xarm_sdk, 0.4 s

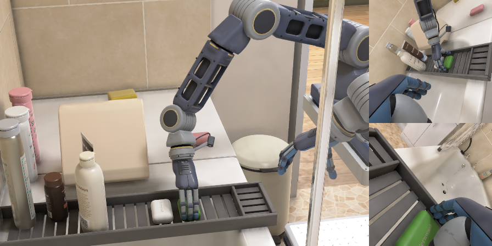R 707 128 40, 0 0 -100, 0 100 0, 81, tips 12 -14 102, 17 89 104, 3 88 105, -11 88 103. L 489 342 248, 0 0 -100, -87 50 0, 81, tips 13 10 103, 18 -89 104, 3 -89 105, -11 -90 102. Camera 869 1282 869, -12 -88 -46, -99 14 -2
right.set_servo_cartesian([707.2, 128.2, 39.7, 180.0, 0.1, -179.9])
right.set_gripper_position(850)
right.move_thumb(12.3, -13.6, 101.7)
right.move_index(17.3, 89.3, 103.9)
right.move_middle(3.3, 88.1, 105.2)
right.move_ring(-11.2, 88.1, 103.1)
left.set_servo_cartesian([488.5, 342.2, 247.6, -179.9, 0.2, -120.1])
left.set_gripper_position(850)
left.move_thumb(12.6, 10.3, 103.3)
left.move_index(17.7, -89.0, 104.3)
left.move_middle(3.4, -89.5, 105.3)
left.move_ring(-10.6, -90.1, 102.1)

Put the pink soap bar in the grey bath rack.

right.set_servo_cartesian([700.6, 109.1, 76.6, 180.0, 0.1, -183.2])
right.move_thumb(12.3, -11.7, 102.7)
right.move_index(17.3, 89.0, 103.9)
right.move_middle(3.3, 89.1, 105.2)
right.move_ring(-10.7, 89.2, 102.1)
left.set_servo_cartesian([488.6, 342.3, 248.0, -180.0, 0.2, -120.1])
